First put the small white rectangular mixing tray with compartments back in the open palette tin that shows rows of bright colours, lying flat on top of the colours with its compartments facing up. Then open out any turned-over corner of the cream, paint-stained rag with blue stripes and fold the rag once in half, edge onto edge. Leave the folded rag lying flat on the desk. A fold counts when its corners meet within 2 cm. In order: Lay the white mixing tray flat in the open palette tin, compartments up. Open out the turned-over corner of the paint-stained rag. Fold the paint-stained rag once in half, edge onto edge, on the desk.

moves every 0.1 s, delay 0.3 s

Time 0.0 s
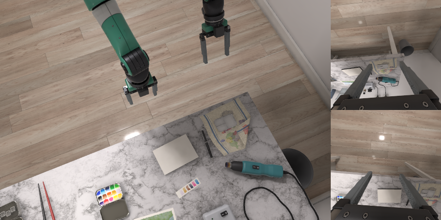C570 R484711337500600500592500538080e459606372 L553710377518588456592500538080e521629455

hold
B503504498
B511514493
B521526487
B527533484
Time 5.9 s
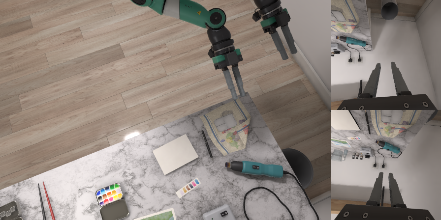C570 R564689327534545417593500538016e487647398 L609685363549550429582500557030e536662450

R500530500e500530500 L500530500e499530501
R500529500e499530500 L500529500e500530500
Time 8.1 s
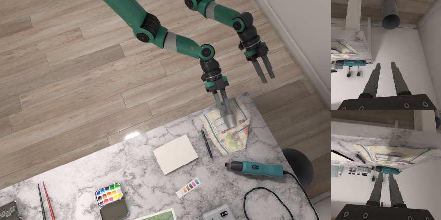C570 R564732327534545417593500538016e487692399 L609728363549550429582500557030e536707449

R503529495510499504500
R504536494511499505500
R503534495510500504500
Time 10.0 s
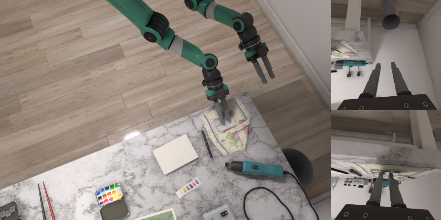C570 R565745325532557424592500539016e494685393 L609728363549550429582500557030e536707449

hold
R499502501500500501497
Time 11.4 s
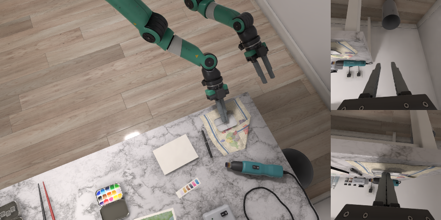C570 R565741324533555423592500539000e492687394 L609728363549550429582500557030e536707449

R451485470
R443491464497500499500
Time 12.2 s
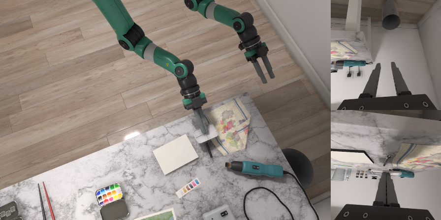C570 R535733306534550420592500539000e469701395 L609728363549550429582500557030e536707449

R435499460
R435500460502501501500
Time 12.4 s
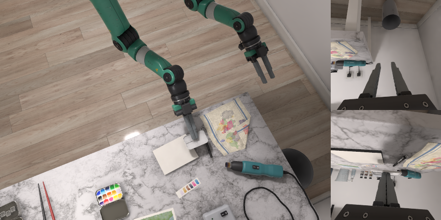C570 R525733300533551421592500539000e464702394 L609728363549550429582500557030e536707449

R435500460
R435500460501501501500
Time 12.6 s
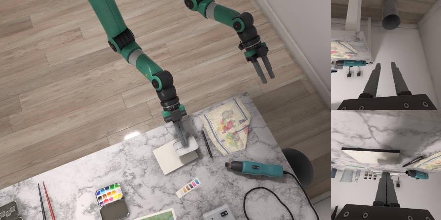C570 R518732295533552421592500539000e460702392 L609728363549550429582500557030e536707449

R435500460501501501500
R435501461502501501500
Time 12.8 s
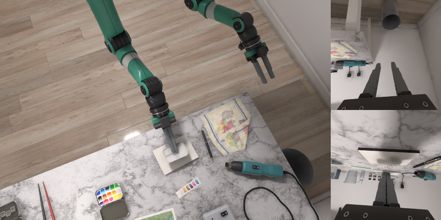C570 R508733289533552421592500538000e457702391 L609728363549550429582500557030e536707449

R435501461502501501500
R435502461502501501500
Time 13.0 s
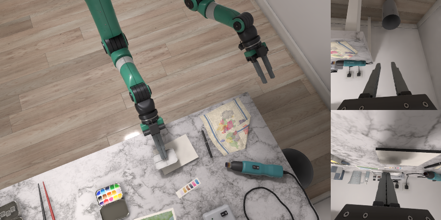C570 R496733282532553422592500538000e455702388 L609728363549550429582500557030e536707449

R435503460502501501500
R435504460502501501500
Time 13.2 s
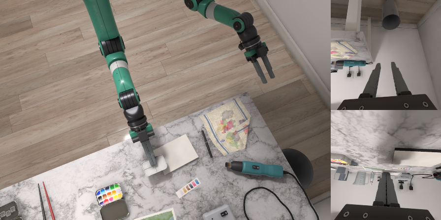C570 R489733277532554422593500538000e452701384 L609728363549550429582500557030e536707449

R435505460502501501500
R437506462502501501500
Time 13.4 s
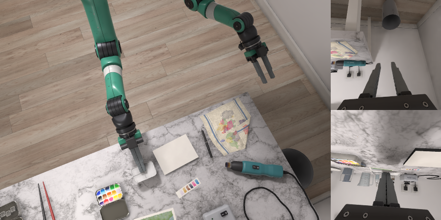C570 R479733271532555423593500538000e450699379 L609728363549550429582500557030e536707449

R445509467
R456511474501501501500
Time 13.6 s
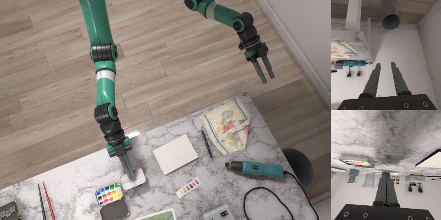C570 R469734265531556423593499537000e446696373 L609728363549550429582500557030e536707449

R471510484501501501500
hold
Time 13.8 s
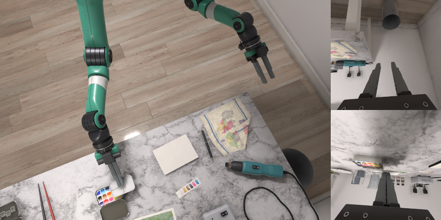C570 R459736258531557424593499537000e443691367 L609728363549550429582500557030e536707449

R494503497
hold
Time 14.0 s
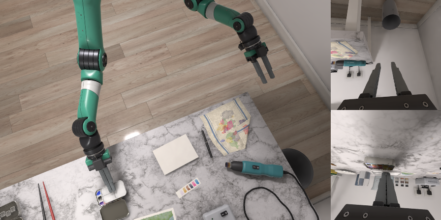C570 R454737255531557424593499537000e440687362 L609728363549550429582500557030e536707449

hold
hold
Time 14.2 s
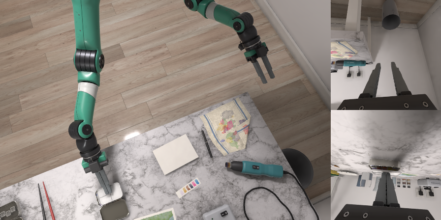C570 R453738255530557424593500537000e439686361 L609728363549550429582500557030e536707449

R498502499500501500500
R497504499
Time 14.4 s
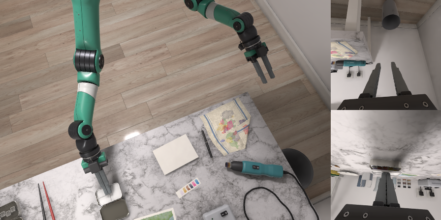C570 R453738255530558424593500536000e439686361 L609728363549550429582500557030e536707449

R497505499
R498506499
R499506499
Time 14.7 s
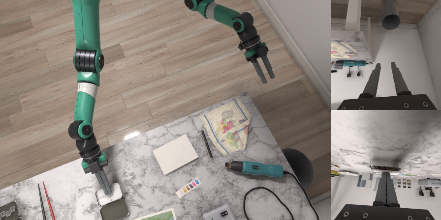C570 R453738255530558424593500536000e439685360 L609728363549550429582500557030e536707449

R499506500
R500504500
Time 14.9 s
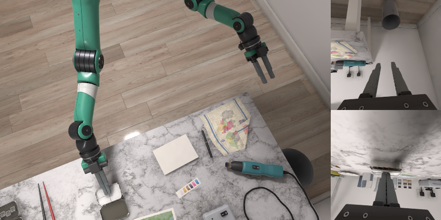C570 R452739255529558424593500536000e439685360 L609728363549550429582500557030e536707449

hold
R500501500
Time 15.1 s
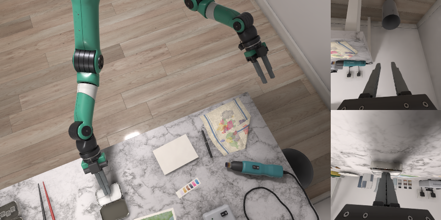C570 R452740255529558424593500536000e439684359 L609728363549550429582500557030e536707449

hold
hold
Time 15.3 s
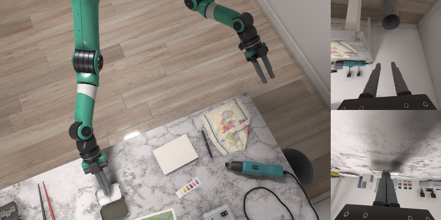C570 R452740255529557424593500536000e439684359 L609728363549550429582500557030e536707449

hold
R500500500500500501514
hold
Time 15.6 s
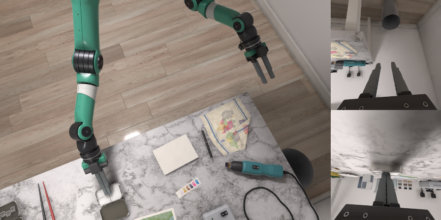C570 R452740255529557424593500536000e439684359 L609728363549550429582500557030e536707449

hold
hold
R502495503499500499500 L496501497
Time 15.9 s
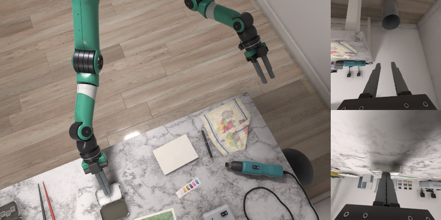C570 R452740255529558424593500536013e439684359 L609728363549550429582500557030e536707449

R505486507498500499500 L489501491500501499500
R510479516497500499500 L476502482500502499500
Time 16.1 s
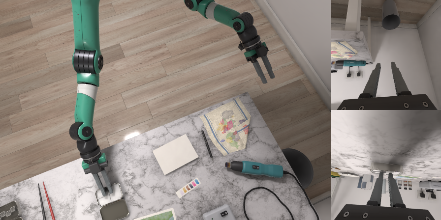C570 R452740255529558424593501536014e439684359 L609728363549550429582500557030e536707449

R516477525497501499500 L462502472499504499500
R520480533497501499500 L451503464499505500500
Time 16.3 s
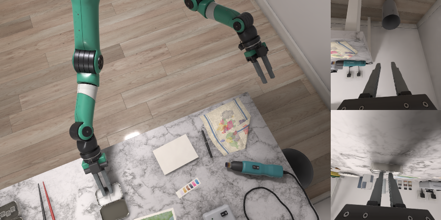C570 R453739255529557423593500536014e439686361 L608728362549550429582500557030e536707449

R523484537497501498500 L444503460499506500500
R524487539497501498500 L441504458500506500500
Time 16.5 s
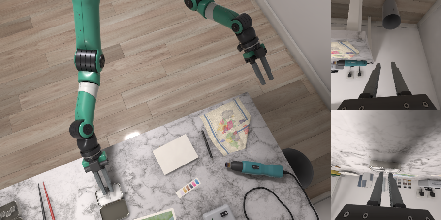C570 R455736258529556422593501536014e440690366 L604728359549550428583500556030e536707450

R525490539 L440504457500506500500
R525492539498500499503 L440503456499506500500
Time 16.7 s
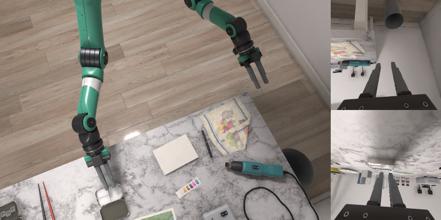C570 R457733262529555422594501535014e442695373 L598729354547550427584500554030e536707450

R525494539498500499500 L440503456499506500500
R525495539 L439503455499506500500
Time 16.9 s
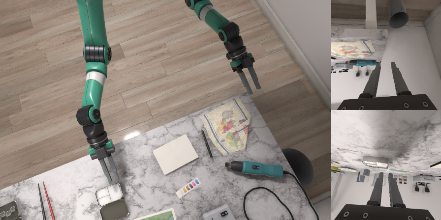C570 R460732268529554421594500534014e444699379 L589729348545550426585499552030e537707449

R525496539498500499500 L439503456500506500500
R525496538 L439504456500506500500
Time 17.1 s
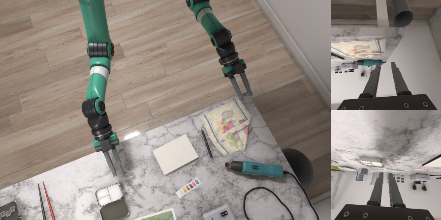C570 R465730275529553420594500534017e445702385 L578730340543549424587499549030e538707446

R525496538 L439503456500507500500
R525497538499500500503 L439504456499507500500
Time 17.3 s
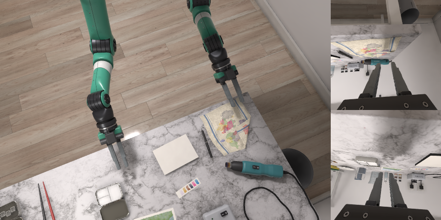C570 R468730280529552420594500534017e446704391 L571730335541549423588499547030e538707441

R525497539499500500500 L439503456499507501500
R525498539499500500503 L440504457500506501500
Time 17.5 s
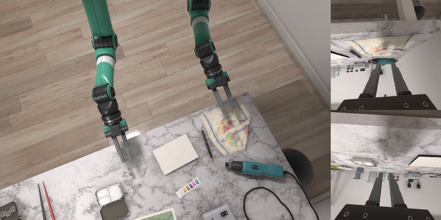C570 R473729287529551419594500534017e446705397 L560731326539549422590499544030e537706435

R524498538 L440503457500506501500
R520498532 L450503464500505500500
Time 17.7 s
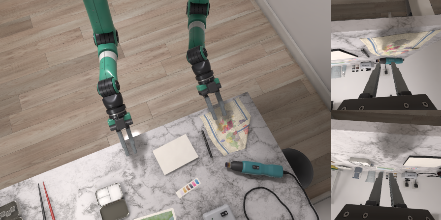C570 R476729293528551419594501533020e446706402 L550732320536548420591499541030e535705429

R513499521 L466501476
hold
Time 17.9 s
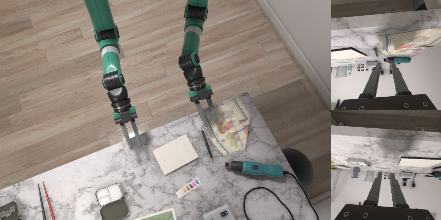C570 R480728299528551418594501533023e446707407 L542732313534548419592500538030e533703423

R503500504
hold
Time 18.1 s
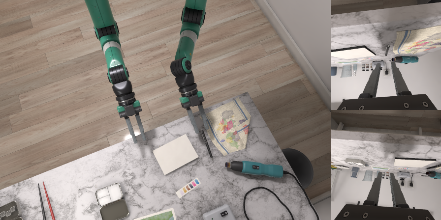C570 R483728303528550418594501533023e445707410 L535733308532548418593499536030e530701417

hold
hold
